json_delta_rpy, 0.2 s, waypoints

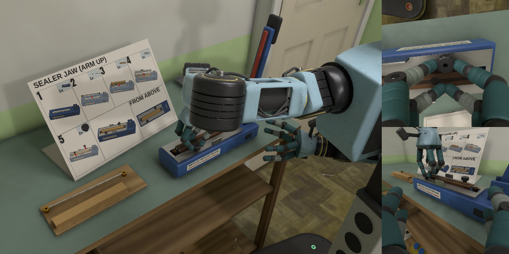R 205 196 92, 56 83 -2, 83 -56 1, 112, tips 19 -66 131, 19 66 131, -19 66 131, -19 -66 131. L 283 409 87, 0 0 -100, -14 99 0, 19, tips 19 18 130, 19 -17 131, -19 -5 127, -19 6 127. Base. Camera -430 750 757, 71 -33 -62, -39 -92 4

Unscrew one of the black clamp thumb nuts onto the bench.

{"right": {"position": {"x": 0.0, "y": -0.1, "z": 0.1}, "rotation": {"roll": 0.0, "pitch": -0.1, "yaw": 0.0}, "thumb": {"thumb_x": 0.0, "thumb_y": 0.1, "thumb_z": 0.0}, "index": {"index_x": 0.0, "index_y": -0.1, "index_z": 0.0}, "middle": {"middle_x": 0.0, "middle_y": -0.1, "middle_z": 0.0}, "ring": {"ring_x": 0.0, "ring_y": 0.1, "ring_z": 0.1}}, "left": {"position": {"x": -3.0, "y": 5.8, "z": 1.4}, "rotation": {"roll": -0.1, "pitch": 0.0, "yaw": 19.0}, "grip": 0.04, "thumb": {"thumb_x": -0.1, "thumb_y": -14.3, "thumb_z": -5.2}, "index": {"index_x": -1.0, "index_y": 25.5, "index_z": -11.9}, "middle": {"middle_x": 0.0, "middle_y": 11.0, "middle_z": -5.6}, "ring": {"ring_x": 0.0, "ring_y": -11.6, "ring_z": -6.2}}, "base": {"forward": -0.1, "left": 0.0, "turn_left": 0.0}}
